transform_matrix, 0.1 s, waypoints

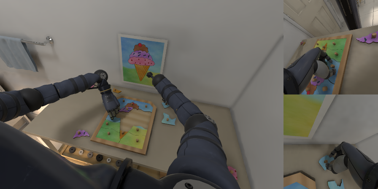R 695 -193 48, 0 -1 -100, 76 -65 0, 11, tips 15 28 124, 16 65 125, 6 44 74, -10 40 66, -21 39 59. L 499 96 30, 1 -3 -100, 71 70 -1, 12, tips 15 -28 124, 15 -66 126, 6 -43 74, -10 -40 65, -21 -39 59. Base. Camera 62 -170 656, 71 16 -68, 25 -97 4
right matrix: 0.646 0.764 0.000 0.695 0.764 -0.646 -0.006 -0.193 -0.005 0.004 -1.000 0.048; gripper: 0.011; thumb: 0.015 0.028 0.124; index: 0.016 0.065 0.125; middle: 0.006 0.044 0.074; ring: -0.010 0.040 0.066; little: -0.021 0.039 0.059
left matrix: -0.699 0.715 0.007 0.499 0.714 0.699 -0.026 0.096 -0.023 -0.013 -1.000 0.030; gripper: 0.012; thumb: 0.015 -0.028 0.124; index: 0.015 -0.066 0.126; middle: 0.006 -0.043 0.074; ring: -0.010 -0.040 0.065; little: -0.021 -0.039 0.059
base: 0.000 0.000 0.000

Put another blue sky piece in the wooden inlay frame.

right matrix: 0.641 0.768 0.001 0.695 0.768 -0.641 -0.007 -0.193 -0.005 0.006 -1.000 0.048; index: 0.015 0.065 0.125; middle: 0.006 0.044 0.075; little: -0.021 0.040 0.059
left matrix: -0.699 0.715 0.007 0.499 0.714 0.699 -0.025 0.096 -0.023 -0.013 -1.000 0.037; ring: -0.010 -0.040 0.066; little: -0.021 -0.040 0.059
